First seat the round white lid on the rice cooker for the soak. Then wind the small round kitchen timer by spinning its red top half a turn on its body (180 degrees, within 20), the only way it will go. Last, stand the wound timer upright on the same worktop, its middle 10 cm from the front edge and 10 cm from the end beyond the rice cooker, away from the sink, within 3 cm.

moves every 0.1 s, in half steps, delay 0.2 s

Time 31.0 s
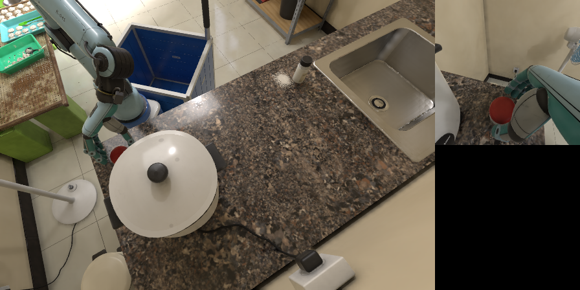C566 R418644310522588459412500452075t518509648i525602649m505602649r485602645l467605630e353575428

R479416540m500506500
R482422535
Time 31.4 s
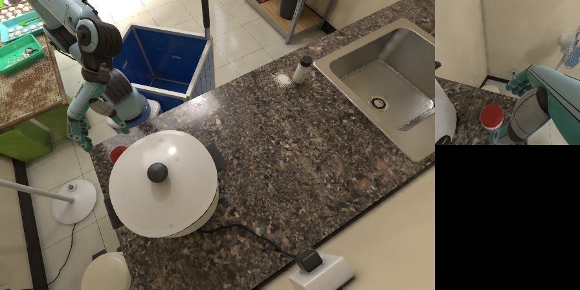C566 R414630317522588459412500452095t518499648i525612649m505612649r485613645l467612628e345576433

R491468515
R498484507
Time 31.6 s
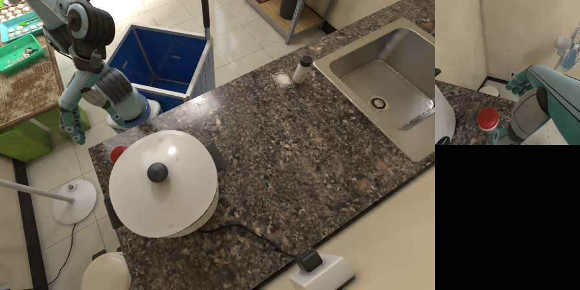C566 R413624319522588459412499452096t518499648i525612649m505612649r485613645l468612628e343576434

hold
hold
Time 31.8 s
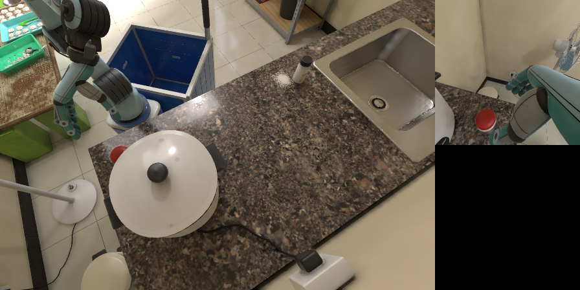C566 R412622320522588459412500452096t518499648i525612649m505612649r485613645l468612628e342577434

hold
hold
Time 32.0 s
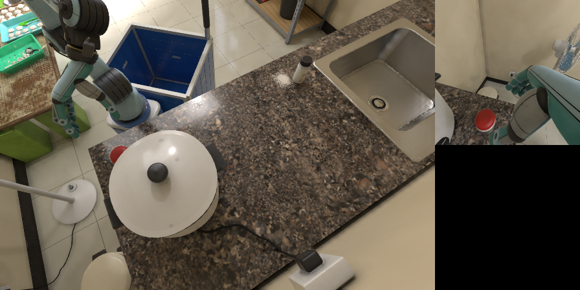C566 R412622320522588459412500452096t518499648i525612649m505612649r485613645l468612628e342577434

hold
hold
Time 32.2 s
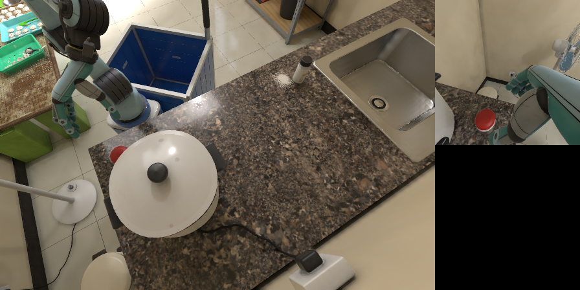C566 R412622320522588459412500452096t518499648i525612649m505612649r485613645l468612628e342577434

hold
hold
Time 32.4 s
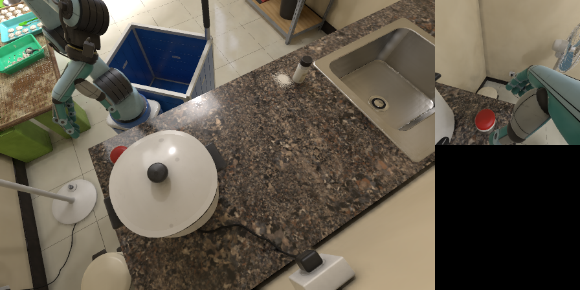C566 R412622320522588459412500452096t518499648i525612649m505612649r485613645l468612628e342577434

hold
hold
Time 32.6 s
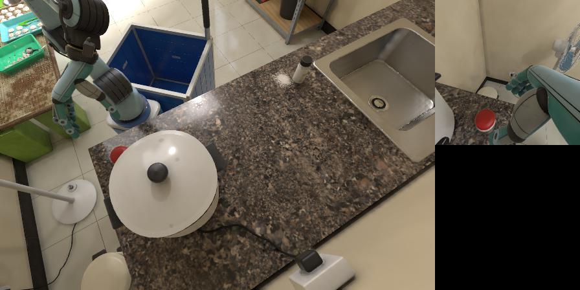C566 R412622320522588459412500452096t518499648i525612649m505612649r485613645l468612628e342577434

done
